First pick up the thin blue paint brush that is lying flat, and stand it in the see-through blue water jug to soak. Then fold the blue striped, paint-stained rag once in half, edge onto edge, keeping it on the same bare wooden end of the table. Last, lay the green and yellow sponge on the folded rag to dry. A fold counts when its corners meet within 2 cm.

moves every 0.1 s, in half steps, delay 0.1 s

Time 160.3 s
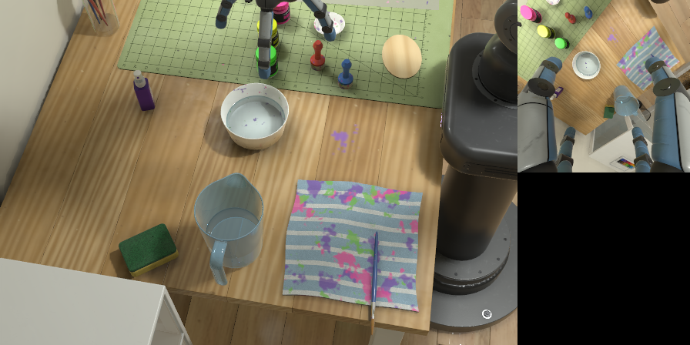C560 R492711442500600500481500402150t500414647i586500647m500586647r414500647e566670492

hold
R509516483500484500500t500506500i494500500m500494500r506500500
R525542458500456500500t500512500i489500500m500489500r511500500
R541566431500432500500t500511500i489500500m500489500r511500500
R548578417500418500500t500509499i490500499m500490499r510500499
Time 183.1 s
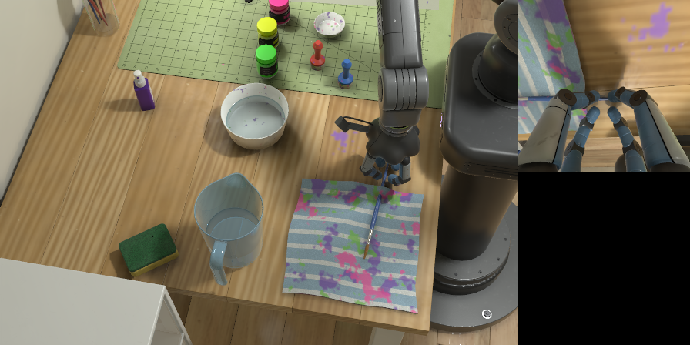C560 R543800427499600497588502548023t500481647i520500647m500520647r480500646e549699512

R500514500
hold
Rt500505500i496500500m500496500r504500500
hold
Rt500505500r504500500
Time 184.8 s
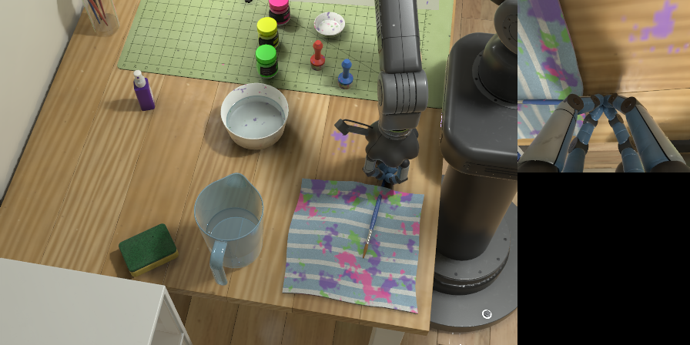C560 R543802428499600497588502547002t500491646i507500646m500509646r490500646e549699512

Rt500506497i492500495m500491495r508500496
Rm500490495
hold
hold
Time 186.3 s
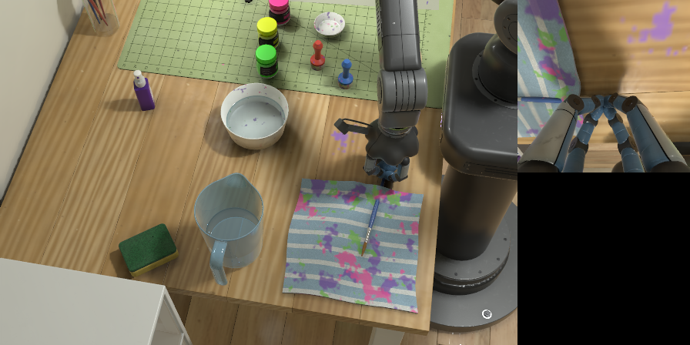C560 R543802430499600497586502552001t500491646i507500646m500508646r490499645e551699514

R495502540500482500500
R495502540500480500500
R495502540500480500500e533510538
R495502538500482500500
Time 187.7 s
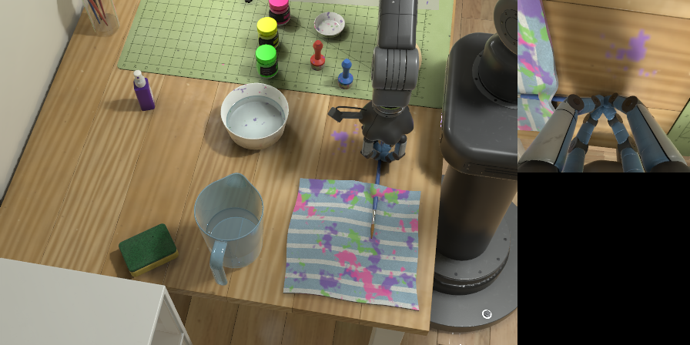C560 R541802439499600496576503565001t500491646i507500646m499508646r490499645e559701523

R498500534500496498500
R499500548
R498500552500494498500
R498502552500494496500
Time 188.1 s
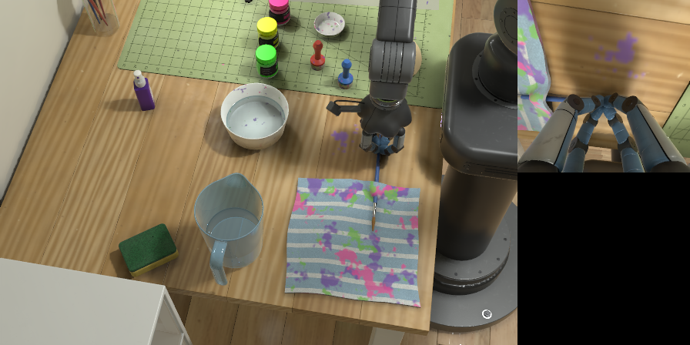C560 R541802445500600496575502566001t500491646i507500646m499508646r490499645e564701527

R496502552500494496500e546508533
R496502552502494496500e546508531
R496500554502494498500
R498500552502494498500
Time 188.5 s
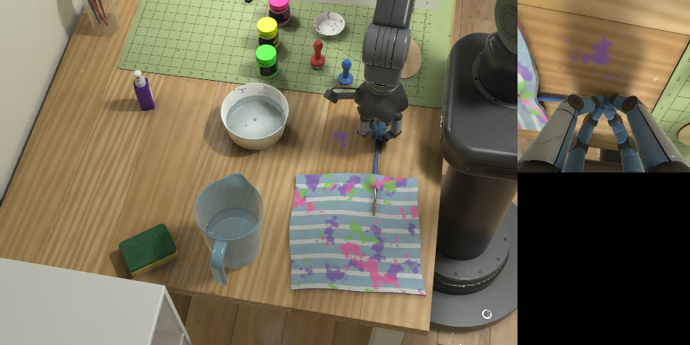C560 R540802454502600497572501569001t500491646i507500646m499508646r490499645e572702533

R498500550500494498500
R500502534
R499502520
hold
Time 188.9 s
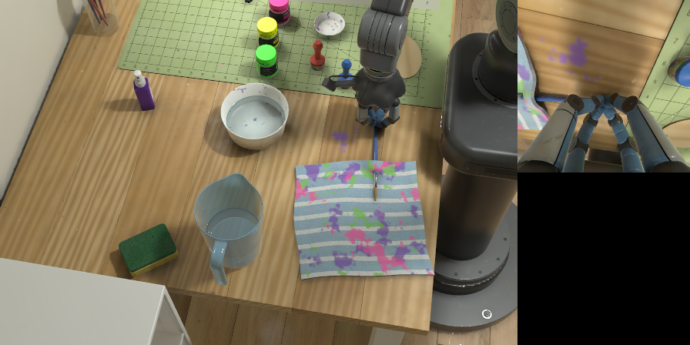C560 R540802460503600496571500571001t500491646i508501646m499508646r490499645e578702536

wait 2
R500500498
R499500488500502500500
R498502476500504502500
R497502464
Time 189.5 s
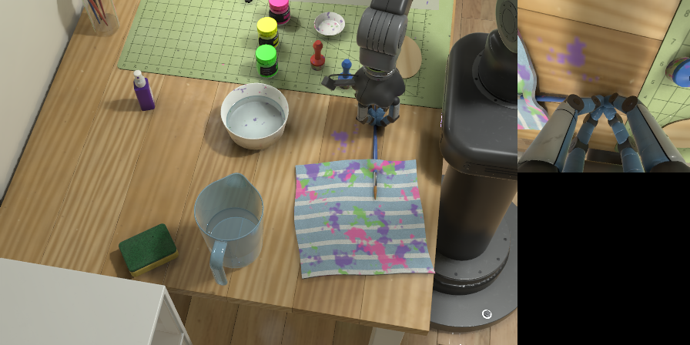C560 R540802459503600496571500571001t500491646i508501646m499508646r490499645e577702535

R497500460500504502500
R497500458500504502500e455502479
R497500458500506502500e457502479
R497502458500506502500e458502477
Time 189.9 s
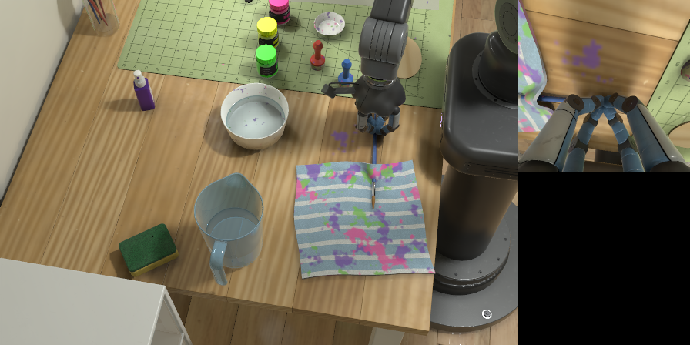C560 R540802453502600496572501569000t500491646i508501646m499508646r491499645e570702532

R497502458500506502500e458498475
R497500460500504504500e460498473
R499500462500504504500
R498500472
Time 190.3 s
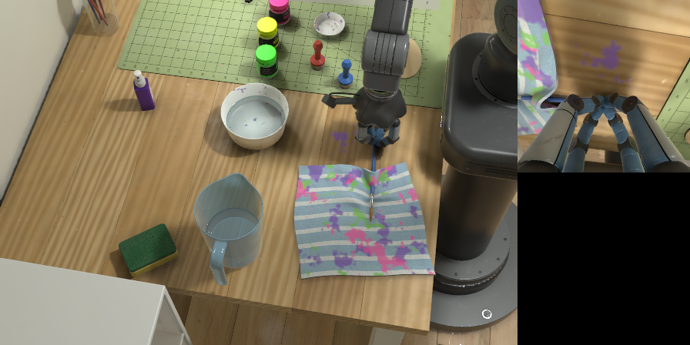C560 R539802447501600496575502567000t500491646i508501646m500508646r491499645e564701528

hold
hold
hold
hold
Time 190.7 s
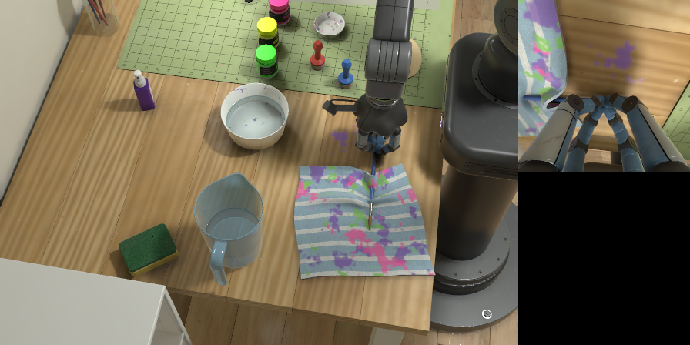C560 R539802444500600496575503566000t500491646i508501646m500508646r490499645e562701526

R501502514500502498500
R504502530
R505502544500502496500
R507500549
R507500549
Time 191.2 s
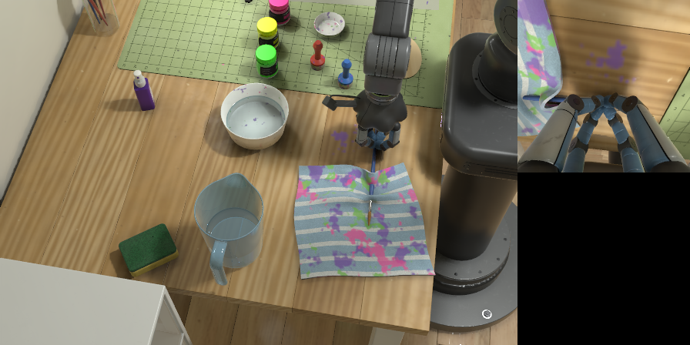C560 R539802448501600496576502565000t500491646i508500646m499508646r490499645e568701530

R507500549502502496500
R505500548e544506525
R503500546502502496500e542508523
R502500534e533508518
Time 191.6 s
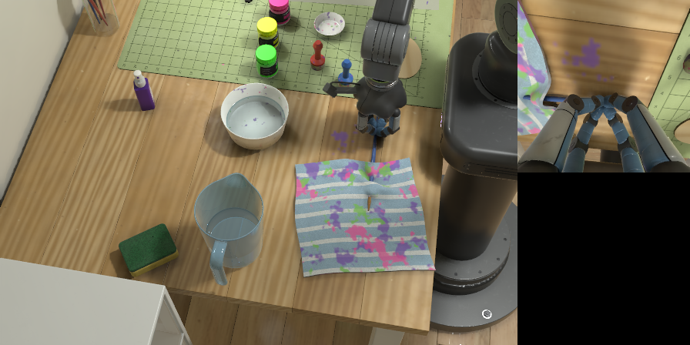C560 R540802456503600497576500565000t500491646i508500646m499508646r491499645e575701534

R501502518500500498500e517502509
hold
hold
hold
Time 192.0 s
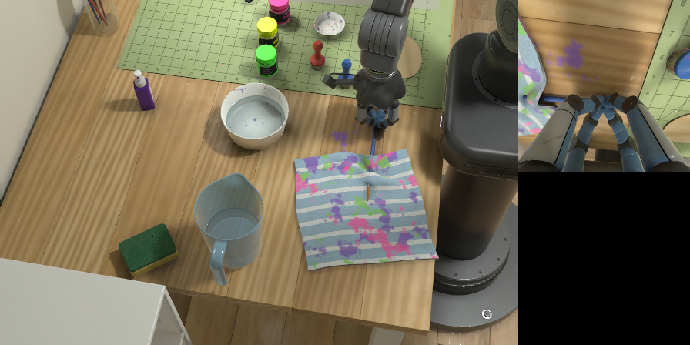C560 R541802459503600497576499564000t500491646i508500646m499508646r491499645e578702535

hold
Rt500502498i496500497m501495497r504501497
Rt500496500i504500500m501503500r497501500
Rt500492501i509500501m501509501r493501501
R500500500t500492501i509500501m500510501r493501501
Rt500493501m500510501
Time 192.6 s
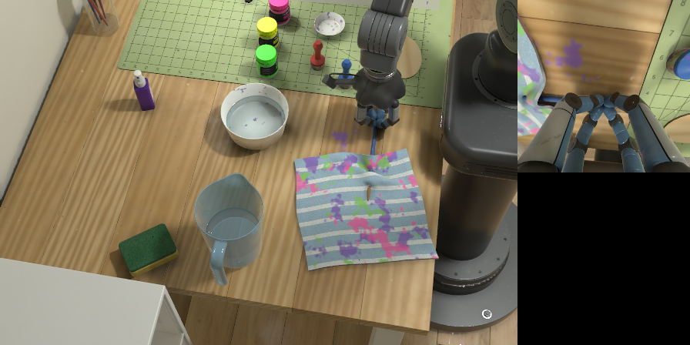C560 R541802459504600497577499564009t500487645i512500645m500512646r487500646e577702535

Rt500495501i506499501m500507501r497500501
Ri505499501m500503500
R500498500t500494501i508499501m500504500r496500500
R500482500t500490501i511500501m500507500r494500500
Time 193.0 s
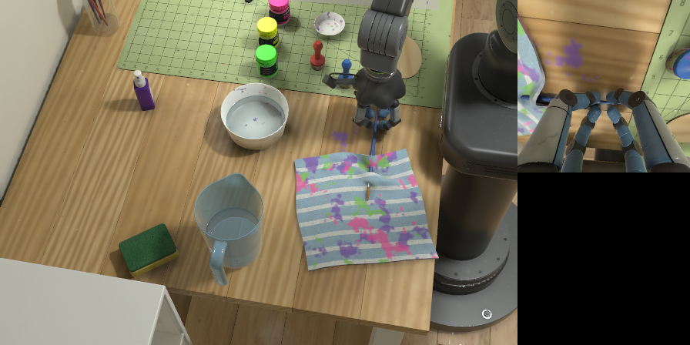C560 R541802459504600497576499564021t500482646i517500646m500519646r483500647e577702535

R498464496t500490501i511500501m500505500r494500500
R499450486502502502500t500497500i504500500m500502500
R498444472502506502500t500502499i499500500
R497446456504508504500i497500500
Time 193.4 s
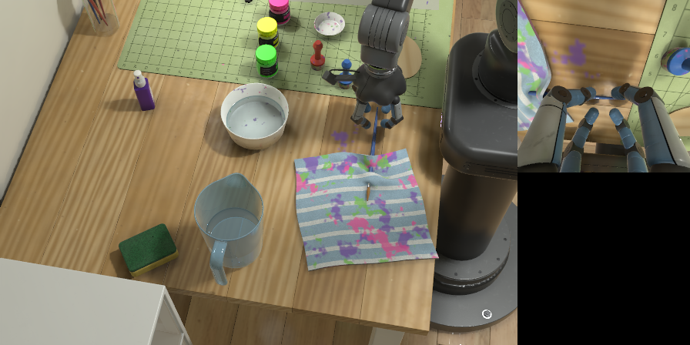C560 R540796458503600497577499564035t500473647i527500647m500524646r477500647e579699534

R494448447504510504500t500502500i497500500
R492454445504510504500
R492462449504508502500e462480467
R494478466502506502500
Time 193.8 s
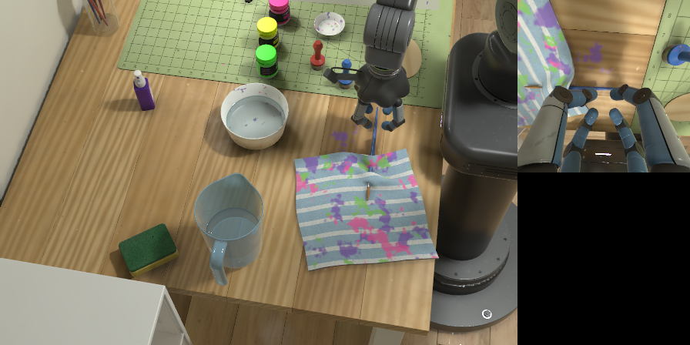C560 R539788450500600499580500560032t500476647i524500647m500524646r476500647e574694529

R497494480
hold
R500504498
hold
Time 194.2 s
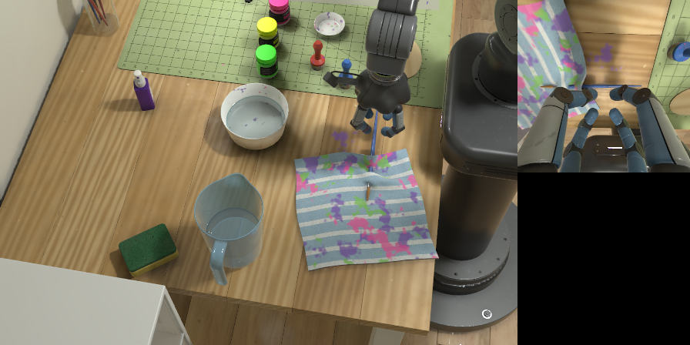C560 R539786447500600500581500558032t500476647i524500647m500524646r476500647e571693527

hold
R498520496t500502499i498500499m500499499r502500499
R497540492t500505498i493500497m500494498r507500497
R497558488t500501500i499500500m500499500r501500500
R497560488t500503499i496500499m500496499r504500499
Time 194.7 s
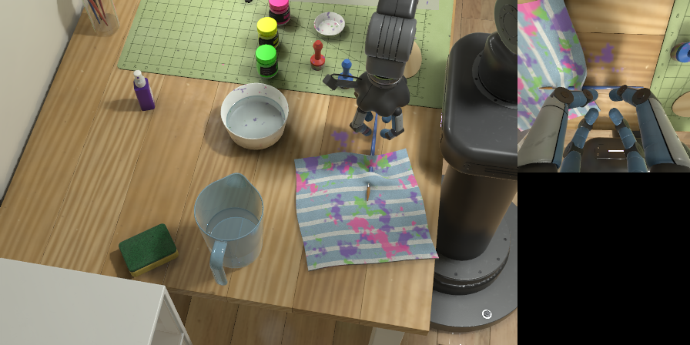C560 R539790446500600500581500558026t500479645i520500645m500521645r480500645e568694525

R499554490t500505498i493500497m500493497r508500497
R498544494t500499500i501500500m500501500r499500500
R500536498t500497502i504500502m500503502r496500502
R500532500m500505503e482514497
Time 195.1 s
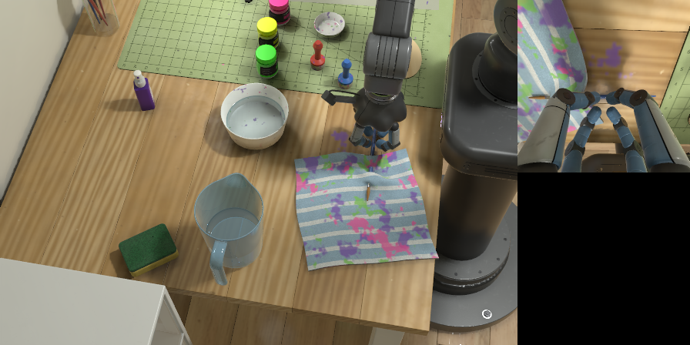C560 R538799445500600500581500558022t500480645i518500644m500518644r483500644e563695522

R500522500
hold
R500504500
Rt500503500i498500500m500498500r502500500
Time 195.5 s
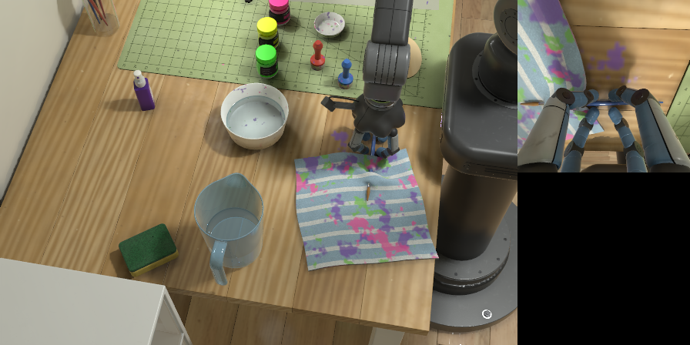C560 R538802445500600500581500558027t500479647i521500646m500522646r479500646e561696522

Rt500505500i496500500m500495500r505500500
Ri495500500
Rt500505500i495500500m500495500r505500500
Rt500505500i495500500m500495500r505500500
Rt500505500i495500500m500495500r505500500
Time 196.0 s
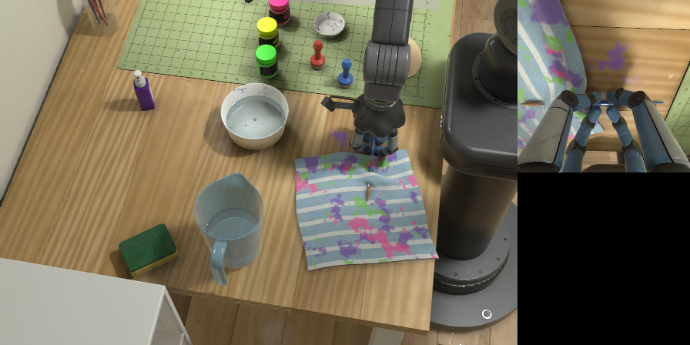C560 R538802444499600500581501558015t500485647i516500647m500516646r484500647e561696522

Rt500505500i495500500m500495500r505500500
Rt500500499i495500500m500495500r500499500
Rt500503498i496500498m500496498r505499498
Rt500506497i493500496m500493496r508500496
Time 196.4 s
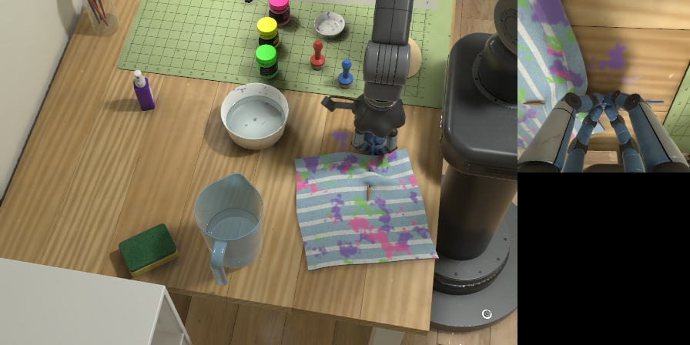C560 R538801444500600500581500558009t500487646i511499647m500512647r486500647e561696522

Ri494501496
hold
Rr506499497
R502496502
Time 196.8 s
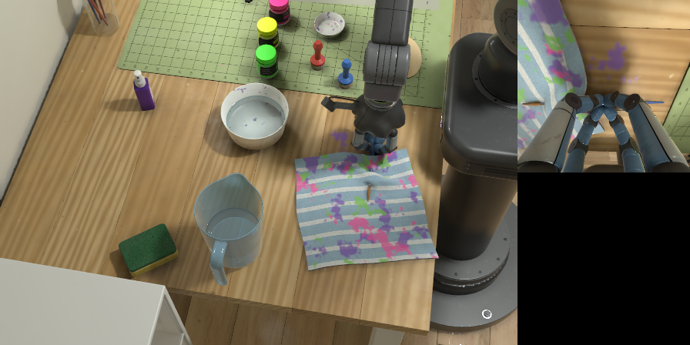C560 R538802444500600500581501558006t500489646i510499645m499510645r488501646e561696522

R502484504r506498497
R502472504
R500464504t500505498i495501498m501494497r507498497
R500462504t500505497i493501496m501493496r508498496
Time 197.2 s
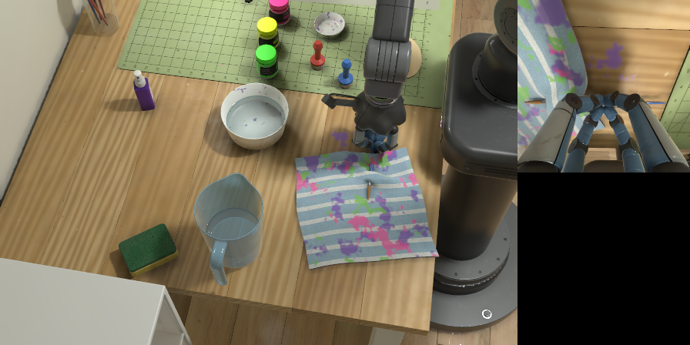C560 R538798445500600500581500558005t500490646i510499645m499510645r489501646e564695523

R500462504t500506497i492501495m501491495r510499495
R500462504
R500460504t500506497i491501495m501491495r510499494
R500466504
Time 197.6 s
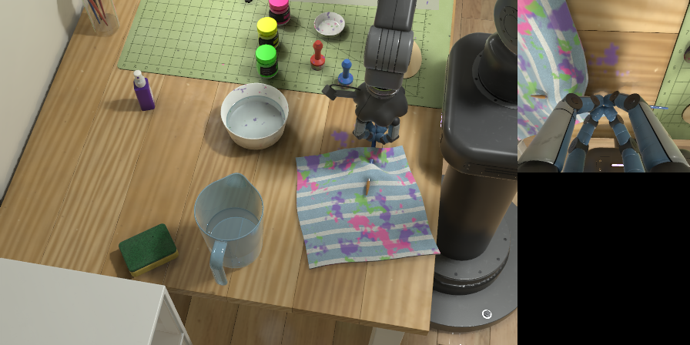C560 R538792446500600500581500558004t500490645i510499645m499510645r490501646e568693525

hold
hold
hold
hold
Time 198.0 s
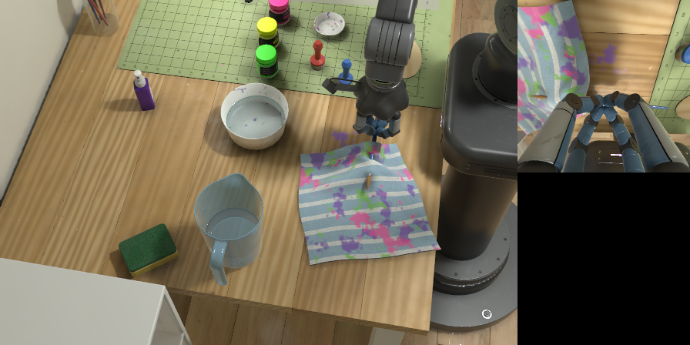C560 R538789446500600500581500558004t500490645i510499645m499510645r489501645e569693525

R500484498512500497500
R498468496526500494500
R499454492539500493500e449458424
R497450490543500491500
R499450488543500491500
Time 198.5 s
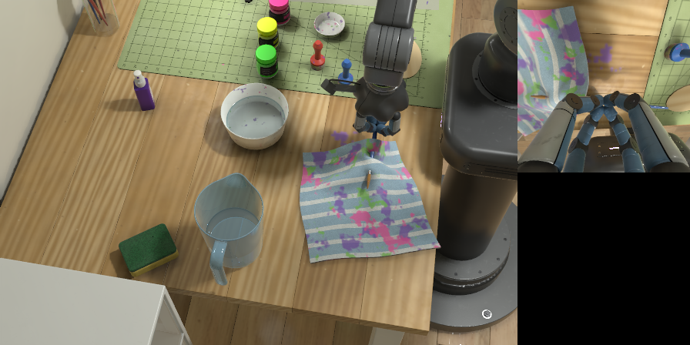C560 R538785446502599514581490558004t500490645i510499645m499510645r489501645e563687516

R497450488543500491500
R497452488543500493500
R497452486543500493500
R497454484543500493500
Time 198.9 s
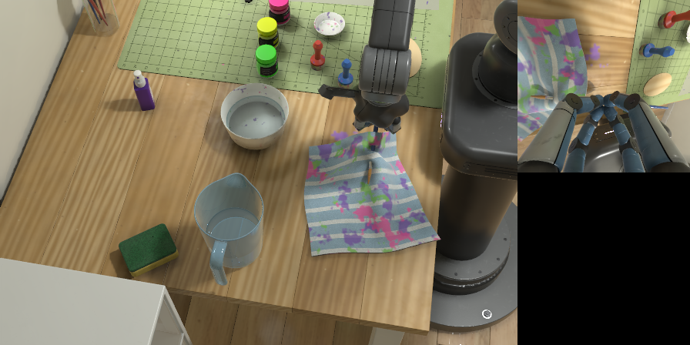C560 R538777445507593536580473553004t500490645i510499645m499510645r489501645e556681501

R497456482543500491500
R497458482543500491500
R497458482543500491500
R497458480543500493500e474500408
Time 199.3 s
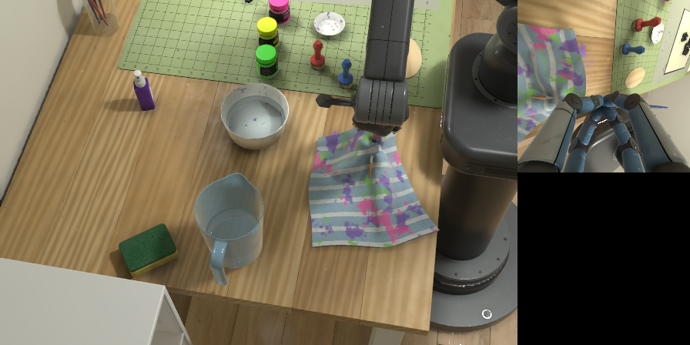C560 R538769442511581557579458545004t500490645i510499645m499510645r489501645e550680485

R497462480541500493500e482496409
R497472486528498496500e493494431
R499484492516498497500e499496460
R498494498
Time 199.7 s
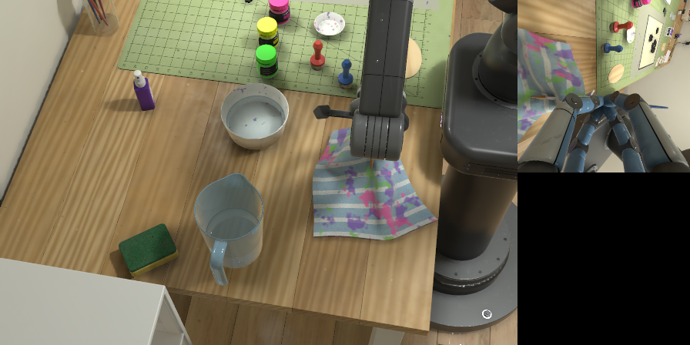C560 R537763440514568572577447535004t500490645i510499645m499510645r489501645e548679474

hold
hold
hold
hold
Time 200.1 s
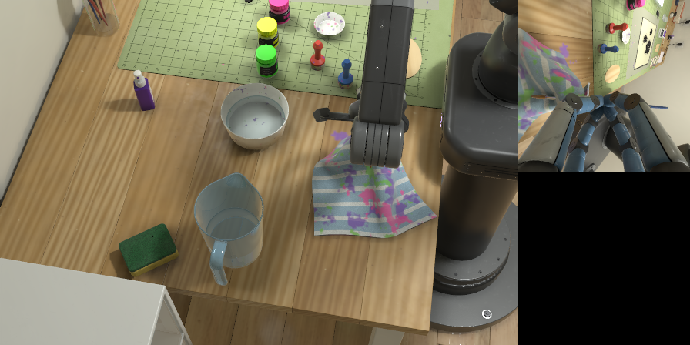C560 R537763440513567573577446535004t500490645i510499645m499510645r489501645e548679473

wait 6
R503514510484502503500t500508495i488501493m501488493r513499492
R505530520468502506500t500515491i479501486m501479486r522499485
R506542530455502509500t500519487i474501481m501474481r527499480
R506548530449500510500i474501481m501474481r527498480e555478600
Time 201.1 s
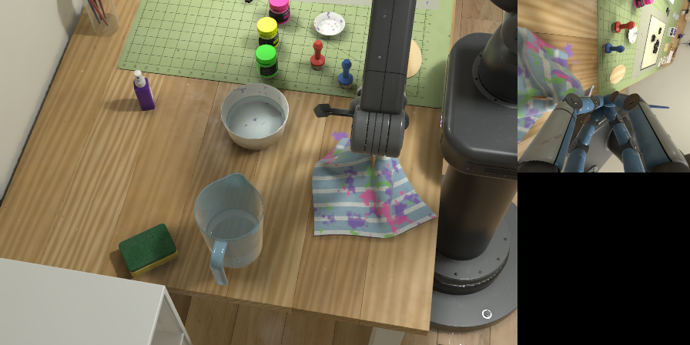C560 R538767442512576564578453541002t500491645i509499644m499509644r490502645e552676480

R506550530449500510500t500518488
R506552528447500510500
R504554526447500508500
R502556522447500506500
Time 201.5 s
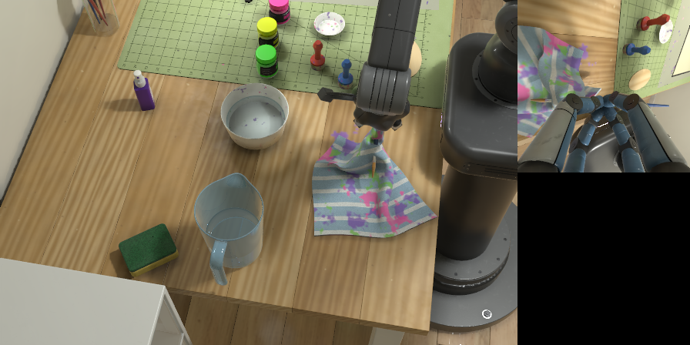C560 R539776446508591540580471552001t500491645i508498644m499509644r490502645e561675497

R501558518448500504500
R501558514448502504500
R499560512448502502500e544564613
R497560510450502500500
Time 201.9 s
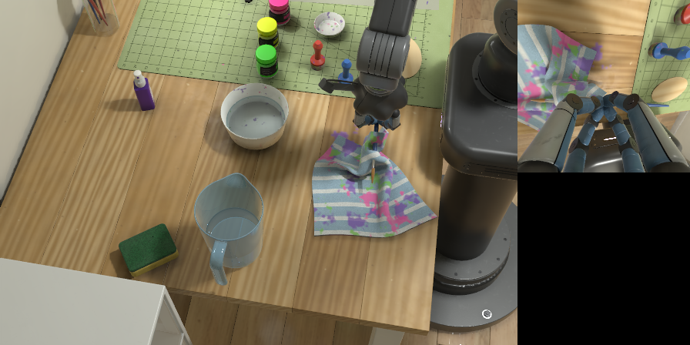C560 R539785448506599512581488558001t500491645i508498644m499509644r490502645e569682515

R497556508460502501500
R500550504472502500500
R500544502
R500542502492500499500
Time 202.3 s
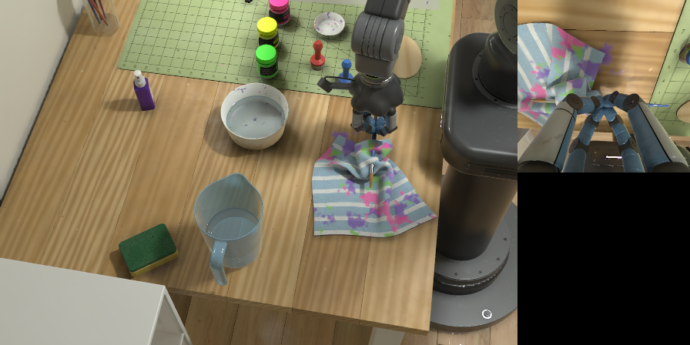C560 R538794448506600493581499558001t500491645i508498644m499509644r490502645e572691525

R500540502
R500538502t500517489i475502482r527498481
R500526500t500511493i483502488m501482488r519498487
Rt500498499i499502498m501498498r503498497
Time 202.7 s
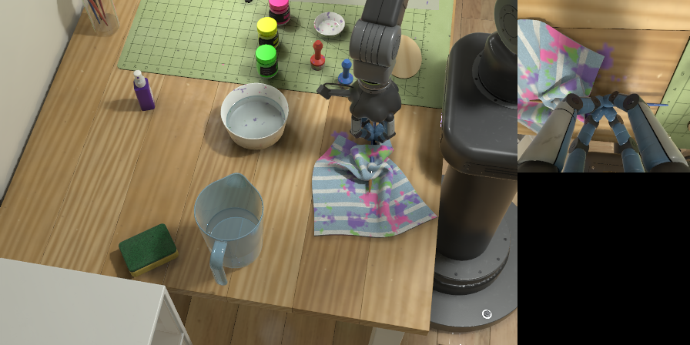C560 R538800448506599492581500558001t500492644i509498644m499509644r490502645e570692525

R500506500t500489502i510502502m501510502r491498501
Rt500488502i512502502m501511502r489498502
Rt500489502i511501502
Rt500496501i506500501
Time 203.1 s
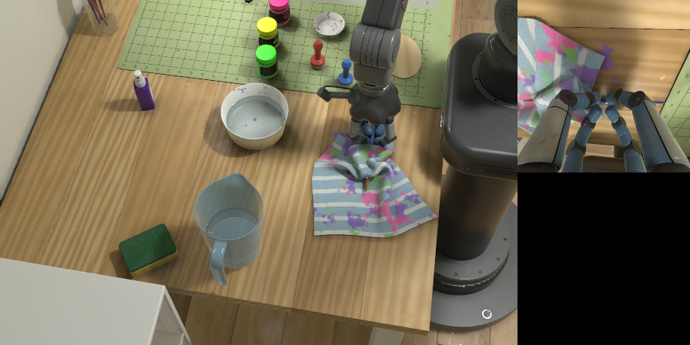C560 R538801448506599492581500558023t500480646i519500646m500518646r481500646e569693525

Ri502500501
Rt500501500
hold
R500496500
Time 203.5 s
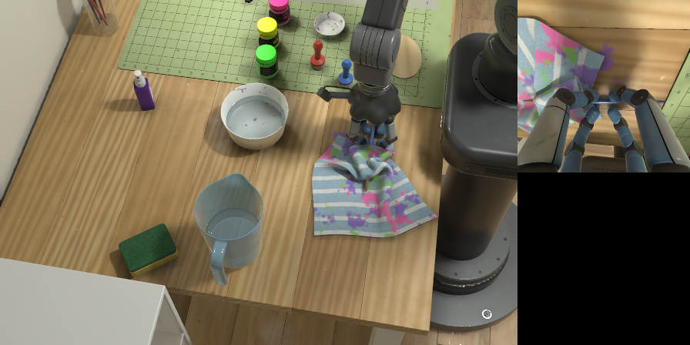C560 R538801448506599492581500558025t500479647i521500647m500520646r480500647e569693525

R500480500
R500462496502496502500
R497444484502482504500
R496438470504464504500
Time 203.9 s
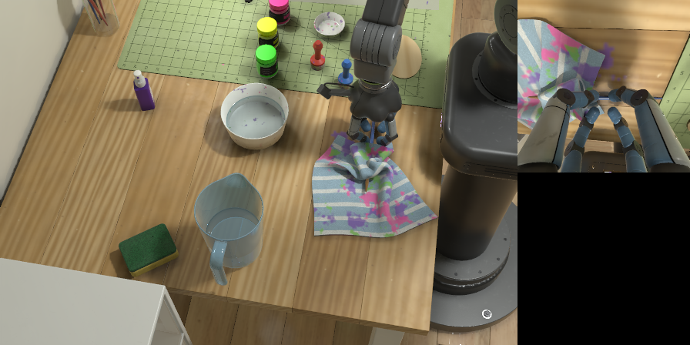C560 R538796448505600492580500560025t500479647i521500647m500520646r480500647e571691525

R493436453506446506500e473498482
R492436443507434509500e458500473
R490438439507426509500
R490440441507428509500
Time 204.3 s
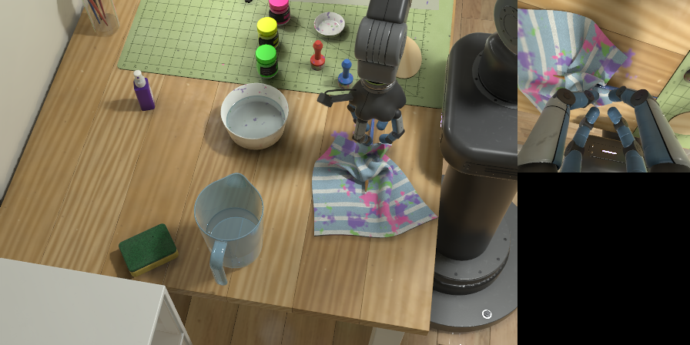C560 R537787441503600496561501579025t500479647i521500647m500520646r480500647e568690523

R493458457506448506500
R498476476
hold
hold
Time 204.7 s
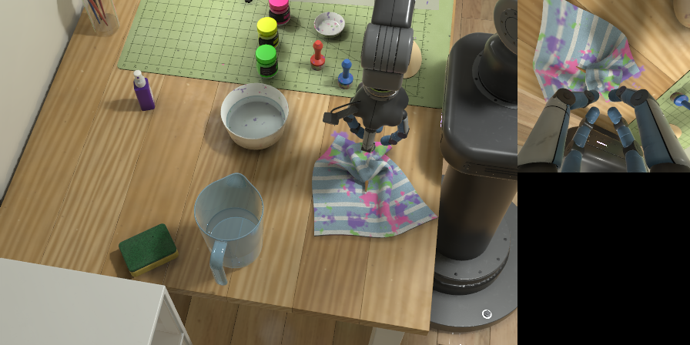C560 R536780435500600500536500593025t500479647i521500647m500520646r480500647e562690518

R500500500500498500500
hold
hold
hold
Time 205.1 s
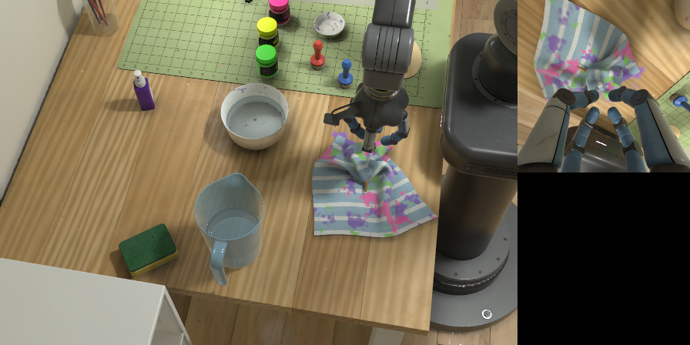C560 R536780435500600500535500594025t500479647i521500647m500520646r480500647e562690518

Rm500501500
Rt500491503i513500504m500510503r486500504
Rt500470507i544500505m500531507r458500506
Rt500453504i567500497m500551503r424500493
Rt500452498i577500480m500554497r425500482
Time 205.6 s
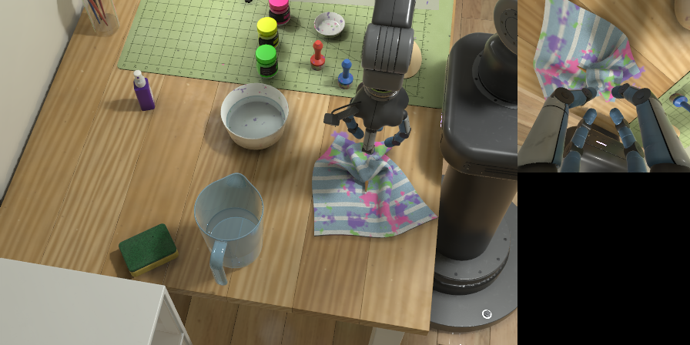C560 R536780435500600500535500594063t500460652i546500653m500539652r454500653e562690518

Rt500464494m500538494r451500481
Rt500481495r478500487
Rt500491497i511500491r489500491
Rr492500493
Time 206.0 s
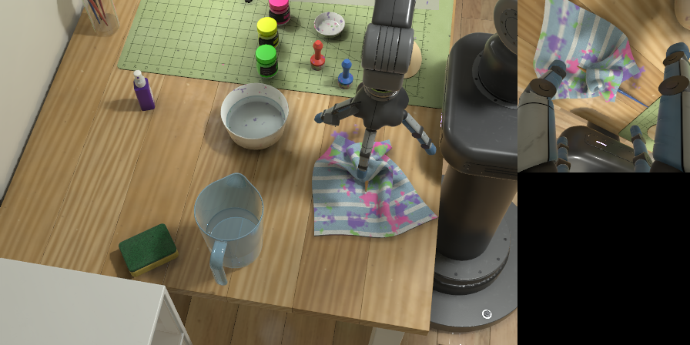C560 R536780435500600500535500594150t500416648i611500633m500584648r392500635e562690518

Rm500501499
R500502506t500508500m500497499r497500498
R500504524t500513500m500491500
R501508544500498500500t500512500m500489500
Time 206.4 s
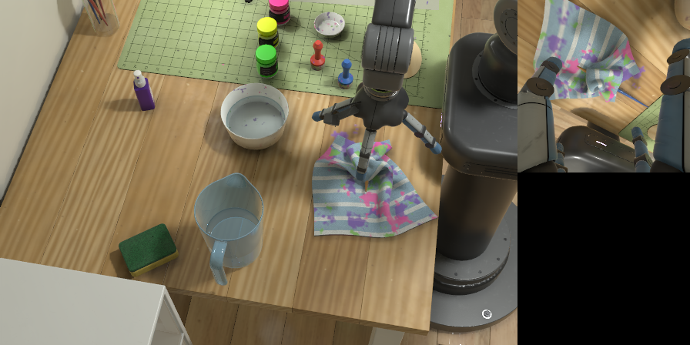C560 R536780435500600500535500594148t500419647i612500631m500583647r385500629e563690519

R502510558500496500500t500508500m500489500
R501512564500494500500t500506500m500490500
R501512566m500490500
R501512566500494500500t500505500m500489500
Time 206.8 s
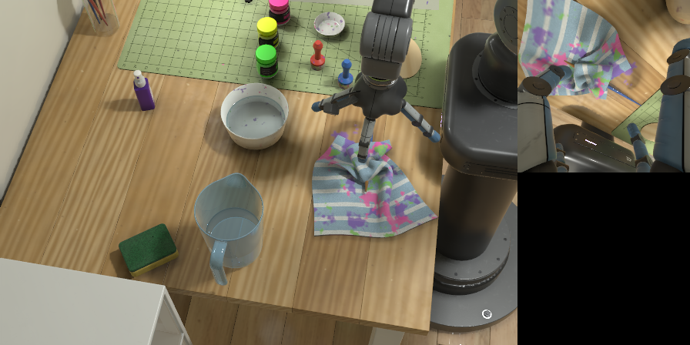C560 R536782444500600500533500594122t500431647i612500631m500569647r385500629e570693526

R501512564t500506500m500489500
R502512556500496500500t500507500m500489500
R501514538t500507500m500489500
R501512520t500507500m500489500
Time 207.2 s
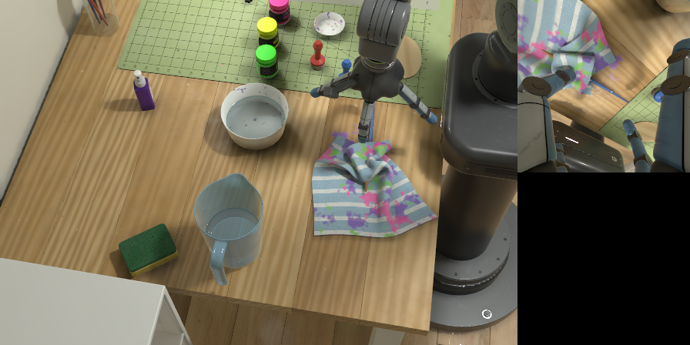C560 R536784454500600500531500595102t500438647i612500631m500556647r385500629e578695532

R500508506t500507500m500488500
Rt500508500m500488500
Rt500508500m500487500
Rt500510499m500489499
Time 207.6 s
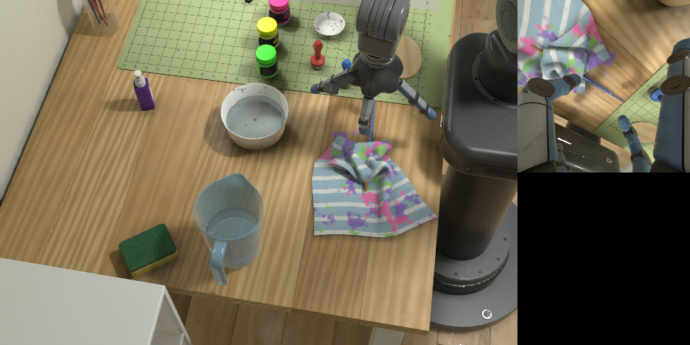C560 R536785455500600500531500595079t500447647i612500631m500542647r385500629e579695532

Rt500512499m500494499
Rt500512500m500496500
Rt500511500
Rt500503499m500492498r501500501
